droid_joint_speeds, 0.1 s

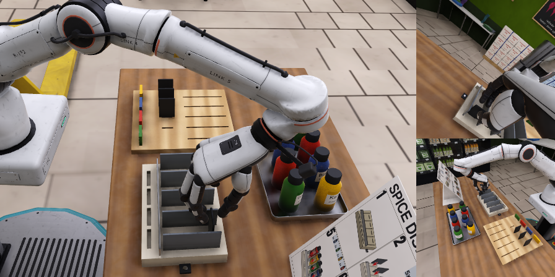R joints 18 52 54 -74 143 97, 592 -260 953, -6 -1 -100, -99 -15 6, 20, tips 21 46 176, 34 87 178, 9 87 178, -14 57 94, -30 55 85. Torso joints 505. Base. Camera 534 -839 1644, 5 76 -65, 100 -1 6

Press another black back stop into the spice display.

[-0.11, -0.27, 0.25, -0.07, 0.02, -0.14, 0.85, 0.000, 0.000, 0.000, 0.000, 0.000, 0.000, 0.000, 0.000, 0.000, 0.000, 0.000, 0.000, 0.000, 0.000, 0.000, -0.001, 0.000, 0.000, 0.00]
